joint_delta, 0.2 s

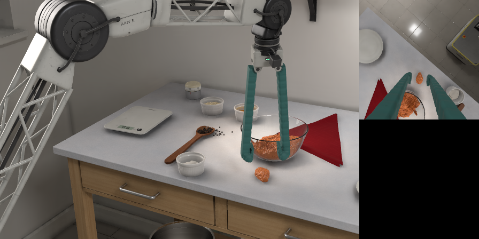R joints 28 30 69 3 79 -63, 884 -409 93, 5 3 -100, -56 83 0, 70. Torso joints 180. Camera -502 -1046 830, 77 51 -38, 53 -84 -5

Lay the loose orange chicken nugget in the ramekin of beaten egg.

R501499516497485498500
